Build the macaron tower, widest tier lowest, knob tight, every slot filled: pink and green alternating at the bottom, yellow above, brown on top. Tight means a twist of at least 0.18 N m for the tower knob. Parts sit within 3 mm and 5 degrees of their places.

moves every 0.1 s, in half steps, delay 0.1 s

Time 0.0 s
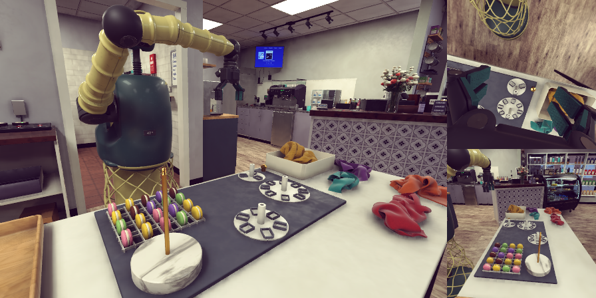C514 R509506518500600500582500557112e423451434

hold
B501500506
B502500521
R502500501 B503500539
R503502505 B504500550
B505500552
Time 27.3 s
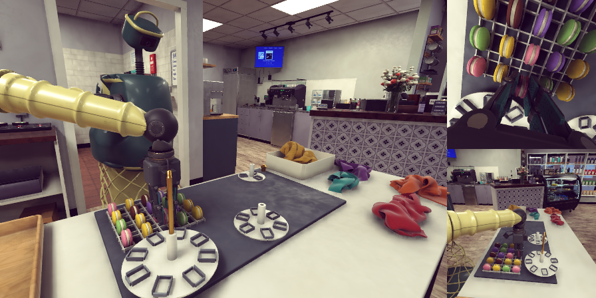C514 R463575377500600500579500562021e345493378

R501464413500486502500
R500500436500490500500
R500526467498492500500
R499524488
hold
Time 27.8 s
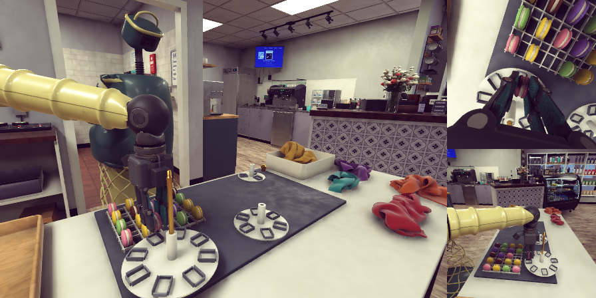C514 R463570359500600501571500570021e346493378

R500498502
hold
hold
R500506500
R500512502
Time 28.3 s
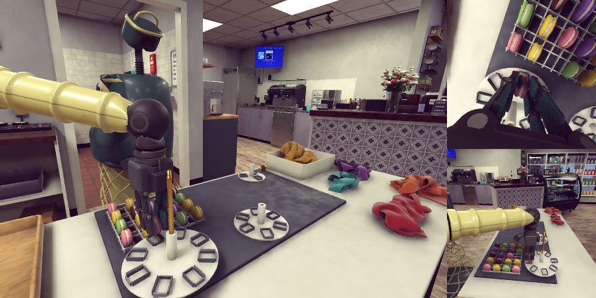C514 R463571359500600500571500570021e346493378

R500518502
R500520502
R500514502
hold
hold
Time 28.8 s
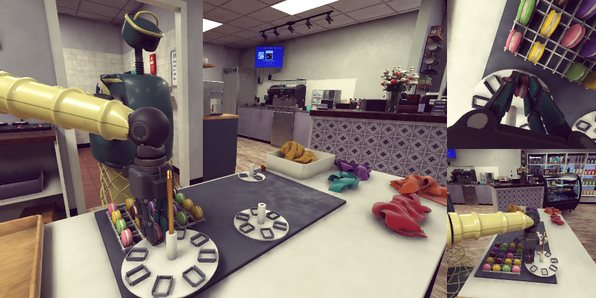C514 R463575359500600500571500570021e347495378

R500500502500500500515
R500498500500500500512
hold
hold
R500496502
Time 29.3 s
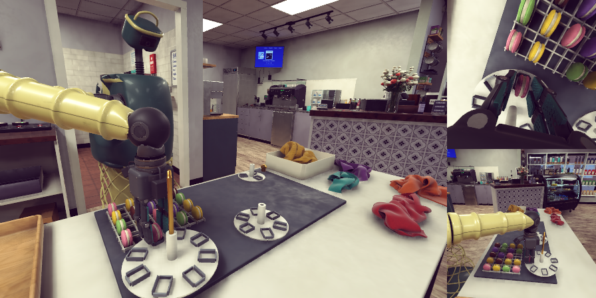C514 R463575359500600500571500570033e347495378

R500476502
R499452504
R493434522500504500500
R486436545500508500500
R481476571500510500500
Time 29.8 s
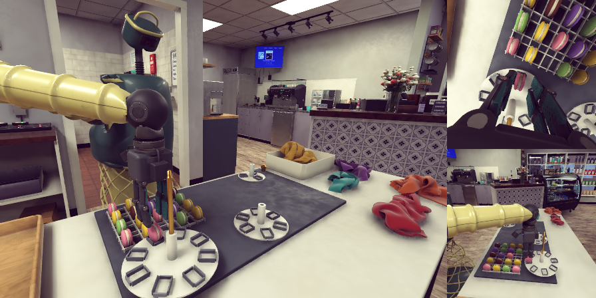C514 R462564362500600500572500569033e345491378

R479520590500510500500e474506502
R479544598500510500500e479518499
R481548596500510500500
R483540579502508500500
R485530557502506501500
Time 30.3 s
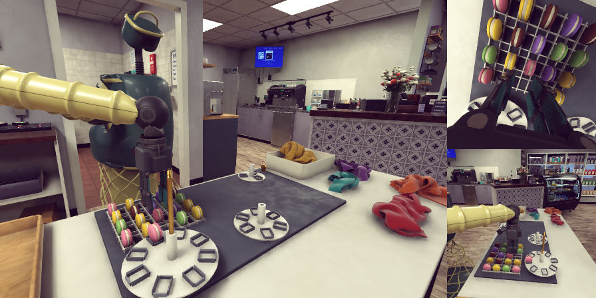C514 R457571386500600499579500562033e338492379

R491518529
hold
R500500502
hold
R500502502
R502520500
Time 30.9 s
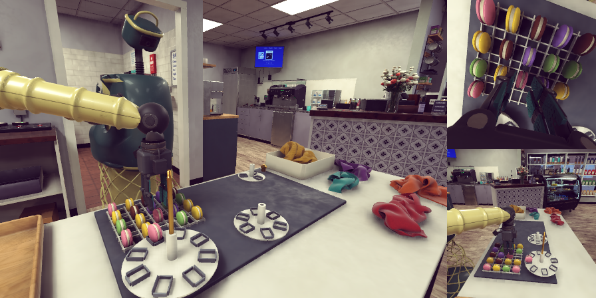C514 R455574391500600500580500560033e338493379

R503540497
R504544499
R500534502
R499518502
hold
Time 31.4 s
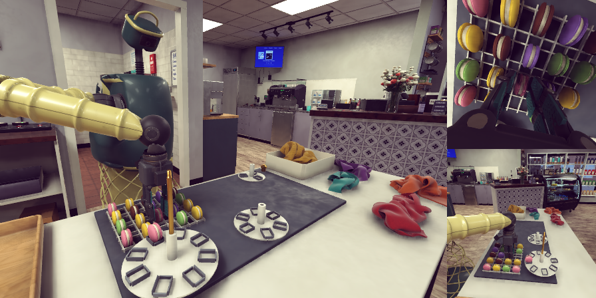C514 R455583391499600500580500560033e340495378

R500500500
hold
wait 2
R500498502500500500467
hold
hold
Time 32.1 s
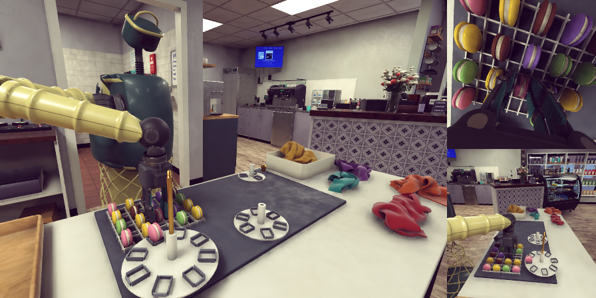C514 R455583391500600500580500560032e340496378

R500500500
R500486500
R502464500
R509454496500508500500
R523464484500520500500
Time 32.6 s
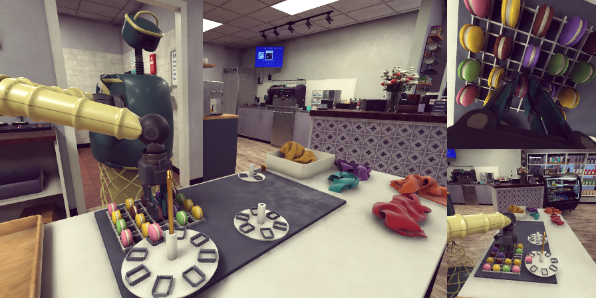C514 R455580391500600500580500560021e339494378

R531478474500530500500
R530486472500534500500
R529488474500534500500e524498498
R530490472498536499500
R532492471498536500500
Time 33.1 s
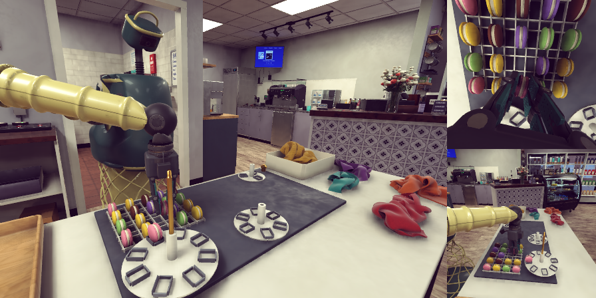C514 R462573384500600501593500537021e345491378

R532492473500536500500
R531492474500536500500
R530490472498536499500
R530490470498536499500
R528490472500536500500
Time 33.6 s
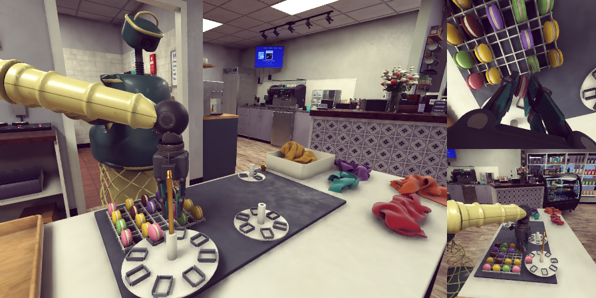C514 R471571376500600500600500503021e353489378

R529490474500536500500
R531490474500536500500
R531492474500536500500
R530494472498536499500
R532494471498536499500
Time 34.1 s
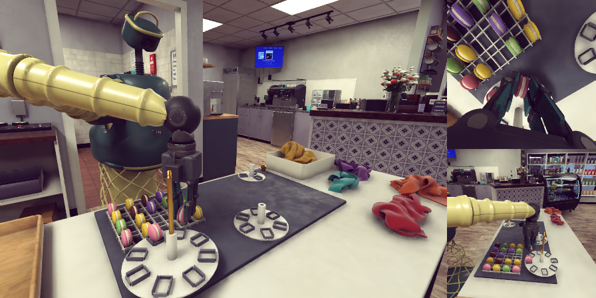C514 R479569369500600501595501468021e362487379

R530494472500536500500
R530498472500536500500
R529506474498536500500e531508500
R524510480498530500500
R515514486498522499500
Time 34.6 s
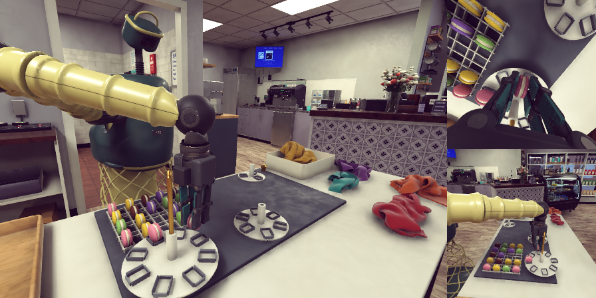C514 R487569361500600500578501438021e371487380

R507510494500514498500
R502504501500506500500
hold
hold
hold
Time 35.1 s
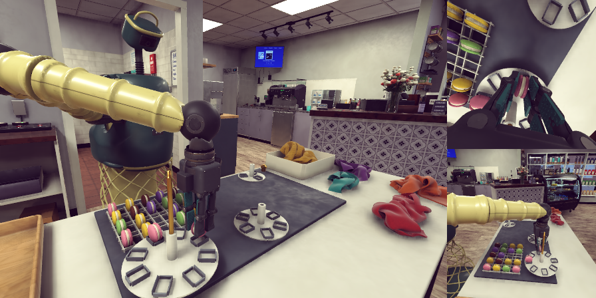C514 R489571359500600500571500429021e374488380

R499504502
R499510502
R500518500
R500520500
R500512500
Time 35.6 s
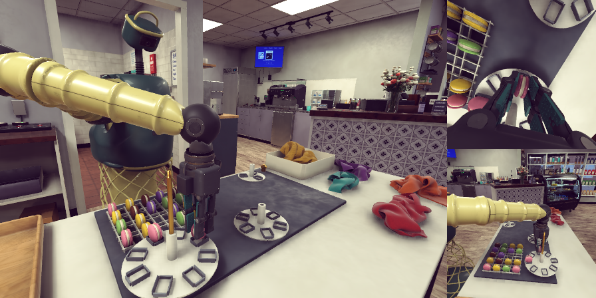C514 R489573359500600500571500429021e374489379

hold
R500500502
hold
hold
hold
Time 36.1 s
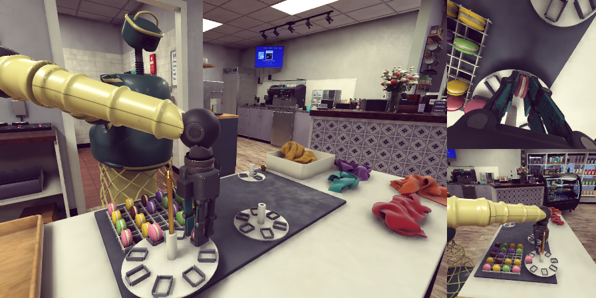C514 R489575359500600500571500429021e374490379

R500500500500500500515
R500500500500500500512
hold
R500498502
R500490502
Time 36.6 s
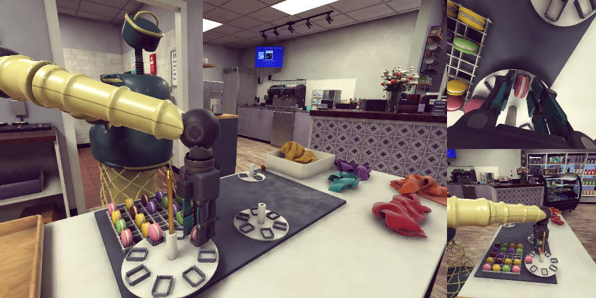C514 R489575359500600500571500429033e374490379

R500470500
R500454502500504500500
R497448511500518498500
R493456522501528498500
R488468534502534500500
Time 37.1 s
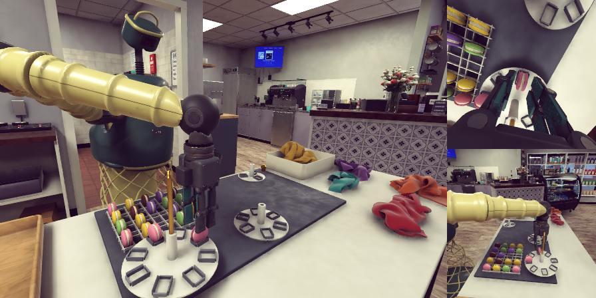C514 R489567360501600500566500425033e372486380

R484484543502536500500
R483496548501536498500
R483502548501536498500
R484504545501536498500
R483506546502536500500
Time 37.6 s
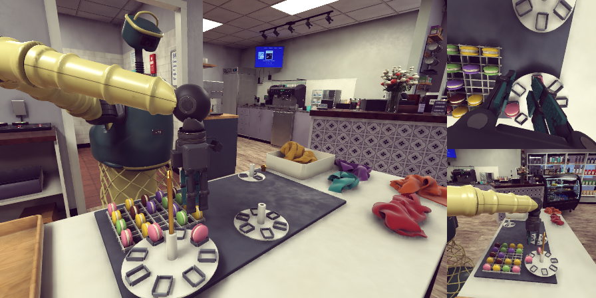C514 R485563371503600500538499407033e366481381

R481508546502536500500
R482508544501534498500
R483510546501534498500
R483512546501536498500
R483510546500536498500
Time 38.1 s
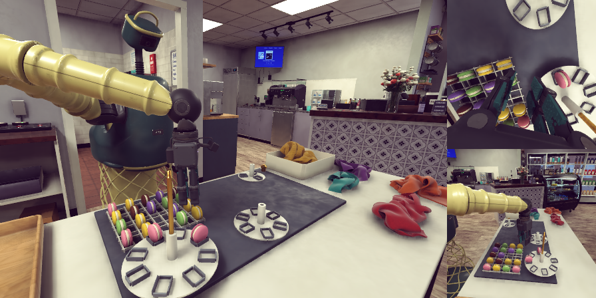C514 R480565383505600500505500400033e360478381

R483508546500536498500
R483510548500536498500
R483510546501534498500
R484510545501534498500e492496502
R484512545500536500500e499494502
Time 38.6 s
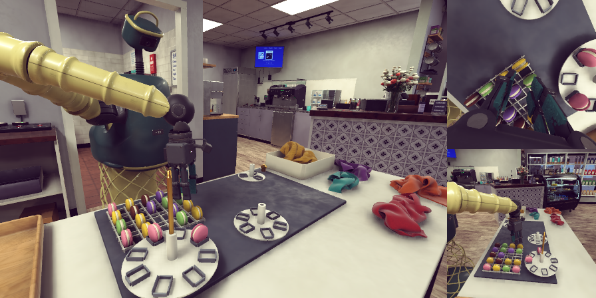C514 R475568396507600498471500404033e357475382

R484512545500536500500e501490504
R484510545500536498500e499490504
R483508546500536498500
R481508546500536498500
R483508546498534499500
